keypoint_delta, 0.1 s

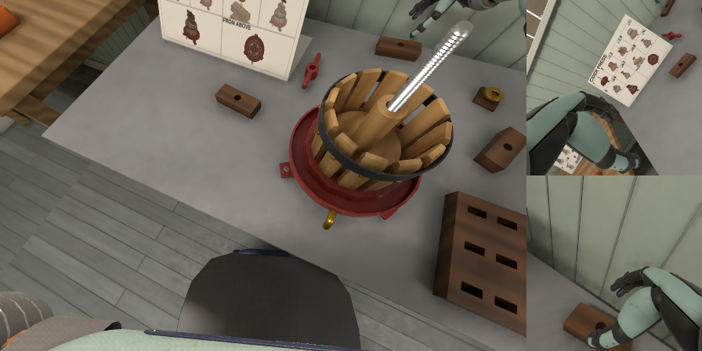R 371 318 524, -45 88 14, 29 0 96, 64, tips 13 1 104, 20 77 105, 5 78 105. L -364 32 226, -19 98 8, -44 -1 -90, 56, tips 13 -5 104, 20 -74 105, 6 -73 105. Base. Camera 397, -2 94 35, 100 2 0

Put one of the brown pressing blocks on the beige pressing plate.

R501511499501499504499499495i500500500m500500500 L500500500t500500500i499500499 B500500500
